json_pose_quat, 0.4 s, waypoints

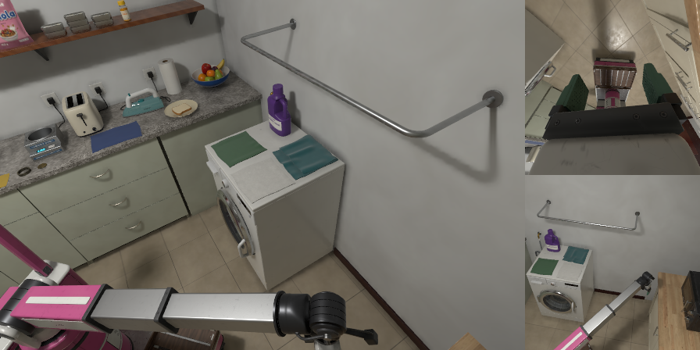R 934 78 1051, 0 0 -100, 26 -97 0, 87. Camera 915 -167 1860, -24 69 -68, 96 25 -9
{"arm": {"position": [0.934, 0.078, 1.051], "rotation": [0.002, 0.991, 0.130, 0.001], "gripper": 0.087}}

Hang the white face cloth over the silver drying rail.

{"arm": {"position": [0.879, 0.216, 1.039], "rotation": [0.001, 0.952, 0.307, 0.001], "gripper": 0.083}}
